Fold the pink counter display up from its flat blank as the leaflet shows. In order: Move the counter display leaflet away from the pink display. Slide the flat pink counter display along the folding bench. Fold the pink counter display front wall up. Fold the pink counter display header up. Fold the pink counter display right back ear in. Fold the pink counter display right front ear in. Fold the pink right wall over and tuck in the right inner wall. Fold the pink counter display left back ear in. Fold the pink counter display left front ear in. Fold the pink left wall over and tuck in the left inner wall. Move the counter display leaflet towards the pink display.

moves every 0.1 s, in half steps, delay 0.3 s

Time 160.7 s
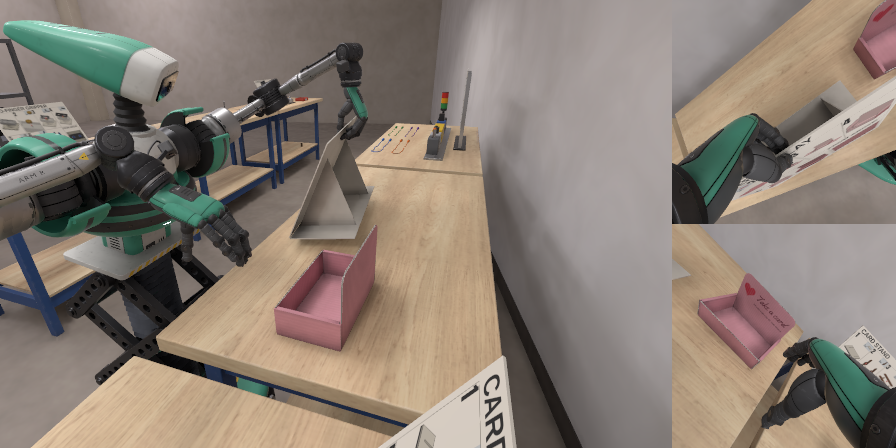C525 R448578381508600499599492489093t515493625i521601626m504601626r487601622l472601604e356552331 L503554514447583516420444522000t516457622i520445625m504444623r488444621l473445609e446530559

L500534498i499522489m500506498l500501500
L500532500
L500524500
Lt503470483r500501500l500501500
L498502500
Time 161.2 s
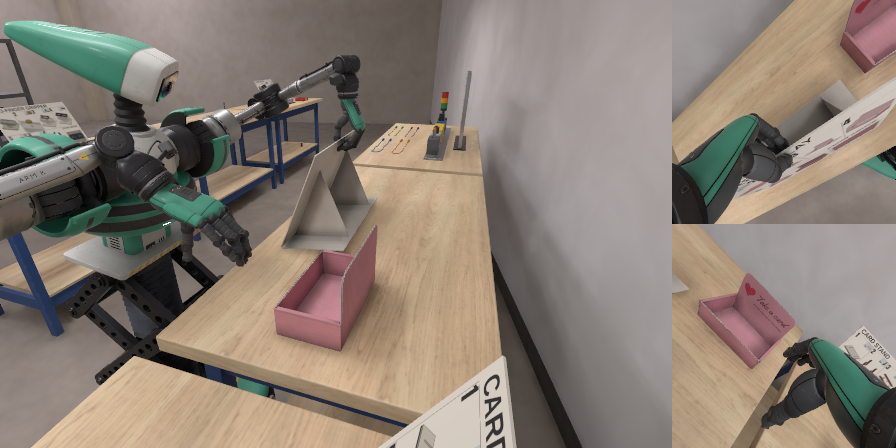C525 R448578381508600499599492489093t515493625i521601626m504601626r487601622l472601604e356552331 L502562512447583517421444526000t516457622i521445625m504444624r488444621l473446609e445534562

hold
hold
L498500500500500498500t501484493i499511496m500503499
L498498500499500496500t500499500i500501500m500501500r500500499l500499500
L498498502499500496500t500501500i500499500m500499500r500499500
L500498500499500494500t500499500i500500499m500500499
